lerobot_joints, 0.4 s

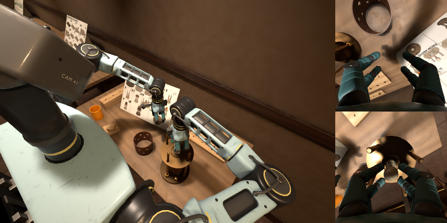R joints 76 32 -81 117 -100 97 29, 375 -61 269, 0 0 -100, -57 -82 0, 28, tips 19 -22 131, 19 22 131, -19 22 131, -19 -22 131. L joints 100 35 -121 98 -86 65 117, 479 157 195, 1 2 -100, 54 84 2, 45, tips 19 31 131, 19 -30 131, -19 -31 131, -19 31 131. Torso joints 787. Base. Camera 61 -250 857, 54 43 -72, 65 -76 2
{"right_j1.pos": 76.2, "right_j2.pos": 32.1, "right_j3.pos": -81.2, "right_j4.pos": 117.4, "right_j5.pos": -99.8, "right_j6.pos": 96.7, "right_j7.pos": 28.7, "right_grip.pos": 25, "right_thumb_x.pos": 18.8, "right_thumb_y.pos": -22.0, "right_thumb_z.pos": 131.1, "right_index_x.pos": 18.6, "right_index_y.pos": 22.4, "right_index_z.pos": 131.0, "right_middle_x.pos": -18.6, "right_middle_y.pos": 22.3, "right_middle_z.pos": 130.8, "right_ring_x.pos": -18.6, "right_ring_y.pos": -21.5, "right_ring_z.pos": 131.3, "left_j1.pos": 100.4, "left_j2.pos": 35.5, "left_j3.pos": -120.6, "left_j4.pos": 98.1, "left_j5.pos": -86.0, "left_j6.pos": 65.2, "left_j7.pos": 117.1, "left_grip.pos": 41, "left_thumb_x.pos": 18.9, "left_thumb_y.pos": 31.2, "left_thumb_z.pos": 131.1, "left_index_x.pos": 18.6, "left_index_y.pos": -30.5, "left_index_z.pos": 130.7, "left_middle_x.pos": -18.6, "left_middle_y.pos": -30.9, "left_middle_z.pos": 131.3, "left_ring_x.pos": -18.6, "left_ring_y.pos": 30.5, "left_ring_z.pos": 131.1, "t1.pos": 786.9, "forward.pos": 0.0, "left.pos": 0.0, "turn_left.pos": 0.0}

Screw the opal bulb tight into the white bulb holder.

{"right_j1.pos": 78.7, "right_j2.pos": 32.6, "right_j3.pos": -83.6, "right_j4.pos": 117.6, "right_j5.pos": -98.6, "right_j6.pos": 94.6, "right_j7.pos": -32.4, "right_grip.pos": 25, "right_thumb_x.pos": 18.7, "right_thumb_y.pos": -22.0, "right_thumb_z.pos": 131.0, "right_index_x.pos": 18.6, "right_index_y.pos": 22.6, "right_index_z.pos": 131.2, "right_middle_x.pos": -18.6, "right_middle_y.pos": 22.1, "right_middle_z.pos": 131.2, "right_ring_x.pos": -18.6, "right_ring_y.pos": -21.0, "right_ring_z.pos": 130.9, "left_j1.pos": 100.4, "left_j2.pos": 35.5, "left_j3.pos": -120.5, "left_j4.pos": 98.1, "left_j5.pos": -86.0, "left_j6.pos": 65.2, "left_j7.pos": 117.1, "left_grip.pos": 41, "left_thumb_x.pos": 18.9, "left_thumb_y.pos": 30.3, "left_thumb_z.pos": 131.3, "left_index_x.pos": 18.6, "left_index_y.pos": -30.2, "left_index_z.pos": 130.7, "left_middle_x.pos": -18.6, "left_middle_y.pos": -30.3, "left_middle_z.pos": 131.4, "left_ring_x.pos": -18.6, "left_ring_y.pos": 30.9, "left_ring_z.pos": 131.2, "t1.pos": 786.9, "forward.pos": 0.2, "left.pos": 0.0, "turn_left.pos": 0.0}
